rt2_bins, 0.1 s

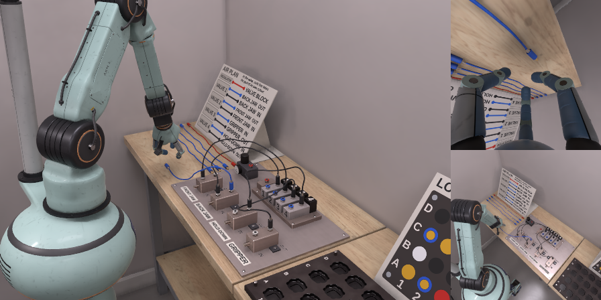R 396 253 65, 32 38 -87, -24 92 31, 34, tips 0 -37 147, 17 9 147, -16 10 147. Camera -279 -1015 755, 53 73 -44, 81 -59 -2

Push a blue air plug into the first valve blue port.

0 127 128 128 132 137 105 193 128 128 128 128 128 128 128 128 128
